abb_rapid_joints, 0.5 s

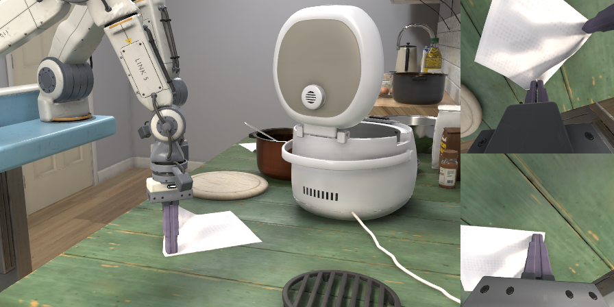R joints -23 47 111 -1 22 -105, 656 -29 14, 0 -1 -100, -78 -63 0, 0. L joints -14 34 132 0 15 -3, 592 110 53, 0 0 -100, -29 -96 0, 2. Torso joints 694. Camera 1056 -848 409, -31 92 -23, 95 32 0
T_ROB_R: MoveAbsJ [-22.7,46.8,110.9,-1.0,22.5,-105.4], vmax, fine, tool0;
T_ROB_R: g_MoveTo 0.0;
T_ROB_L: MoveAbsJ [-13.6,33.6,131.6,0.0,14.7,-3.1], vmax, fine, tool0;
T_ROB_L: g_MoveTo 2.3;
Set_torso [694.2];

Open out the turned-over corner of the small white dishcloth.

T_ROB_R: MoveAbsJ [-22.7,44.7,111.3,-0.8,24.2,-105.5], vmax, fine, tool0;
T_ROB_L: MoveAbsJ [-15.2,36.9,136.0,0.9,7.2,-2.3], vmax, fine, tool0;
T_ROB_L: g_MoveTo 3.5;
